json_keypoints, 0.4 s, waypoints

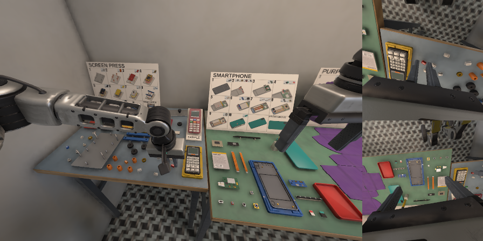R 289 -277 249, 0 0 -100, 0 100 0, 110. L 385 22 52, 10 -11 -99, 17 98 -9, 19. Base. Camera 127 -3 440, 80 -3 -60, -3 -100 0
{"right": {"points": [289.1, -277.4, 369.3, 289.0, -342.2, 249.2, 289.0, -212.2, 249.4]}, "left": {"points": [373.6, 35.6, 170.7, 388.3, 41.5, 50.1, 381.7, 3.0, 53.8]}, "base": [0.0, 0.0, 0.000]}

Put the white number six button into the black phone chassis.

{"right": {"points": [289.0, -277.0, 370.0, 289.0, -341.9, 250.0, 288.9, -211.9, 250.1]}, "left": {"points": [347.5, 89.2, 164.8, 379.4, 102.8, 48.2, 372.1, 64.3, 48.3]}, "base": [0.0, -0.1, 0.000]}
